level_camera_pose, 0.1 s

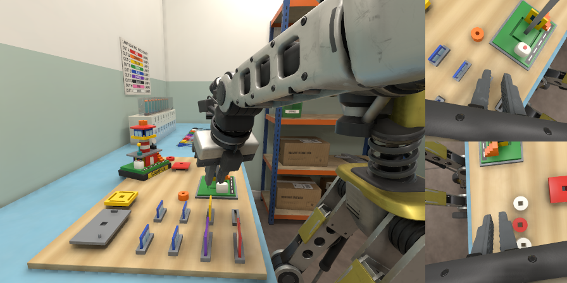R 34 148 775, 4 87 -50, -100 0 -9, 10. L 5 175 423, -18 85 50, 94 0 35, 17. Base. Camera 274, 0 22 98, 100 0 0
R509537444504587450400500491010 L501544356482585550594500535017 B500500500

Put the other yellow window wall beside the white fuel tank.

R508537444 L500545352493582557599500513017
